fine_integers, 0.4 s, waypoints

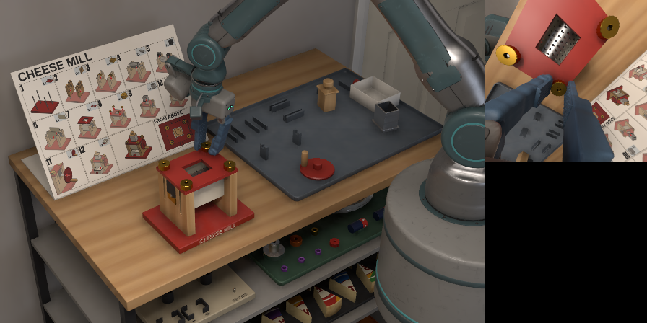R 489 329 153, 10 4 -99, 90 42 10, 25. Base. Camera -759 1073 1165, 67 -46 -59, -56 -83 1
48919,32904,15323,16582,25924,1308,2470,0,0,0

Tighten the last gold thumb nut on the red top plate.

48998,32802,15383,18772,24259,1234,30,3,-22,-1
